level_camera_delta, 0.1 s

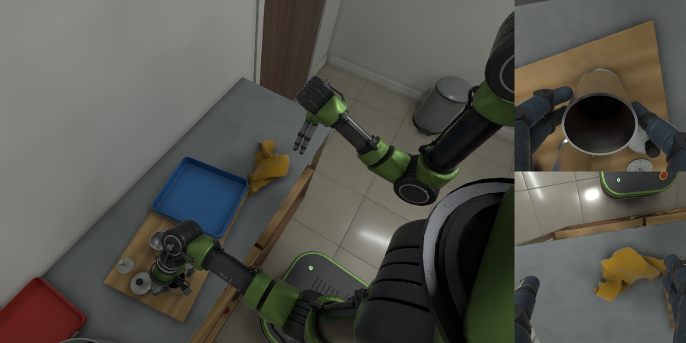R 207 756 609, 0 100 0, -59 0 -81, 126, tips 0 -75 146, 12 74 147, -12 74 147. L -201 908 179, 0 100 0, -73 0 -69, 57, tips 0 37 146, 12 -37 147, -12 -37 147. Base. Camera 978, 3 85 52, 100 -4 0

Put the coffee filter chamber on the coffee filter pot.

R500500500 L500500500500500500496t500500500i500505500m500505500 B500500500
